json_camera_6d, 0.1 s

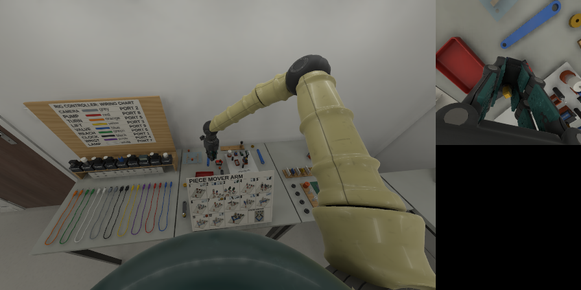R -39 73 955, 0 71 71, 80 -43 43, 19. Base. Head -5 45. Camera 845, 0 -71 -71
{"arm": {"position": [-0.039, 0.073, 0.955], "rotation": [-0.604, -0.566, 0.562, 0.797, -0.427, 0.427], "gripper": 0.019}, "base": [0.000, 0.000, 0.000], "head": [-0.089, 0.785]}

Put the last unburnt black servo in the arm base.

{"arm": {"position": [-0.003, 0.070, 0.958], "rotation": [-0.471, -0.624, 0.624, 0.882, -0.335, 0.331], "gripper": 0.000}, "base": [0.000, 0.000, 0.000], "head": [-0.089, 0.785]}
